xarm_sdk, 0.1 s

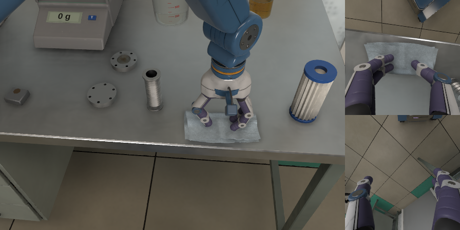R 659 -225 91, 0 0 -100, 0 100 0, 126, tips 0 -75 146, 12 74 147, -12 74 147. L 589 252 23, 0 -1 -100, -76 65 0, 37, tips 0 27 145, 12 -26 146, -12 -27 146. Camera 252 -32 565, 38 52 -77, 78 -63 -4
right.set_servo_cartesian([659.4, -224.7, 91.4, -180.0, -0.2, 180.0])
right.set_gripper_position(850)
right.move_thumb(0.0, -74.9, 145.6)
right.move_index(11.5, 73.6, 146.7)
right.move_middle(-11.5, 73.6, 146.7)
left.set_servo_cartesian([589.0, 252.1, 22.7, -179.9, -0.3, -130.7])
left.set_gripper_position(248)
left.move_thumb(0.0, 27.4, 145.1)
left.move_index(11.5, -26.3, 146.2)
left.move_middle(-11.5, -26.7, 146.3)

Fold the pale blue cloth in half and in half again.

right.set_servo_cartesian([659.0, -224.9, 91.8, -180.0, -0.1, 180.0])
left.set_servo_cartesian([589.0, 251.4, 15.5, -179.7, -0.2, -130.7])
left.set_gripper_position(247)
left.move_thumb(0.0, 27.4, 145.2)
left.move_index(11.5, -26.4, 146.1)
left.move_middle(-11.5, -26.1, 146.1)
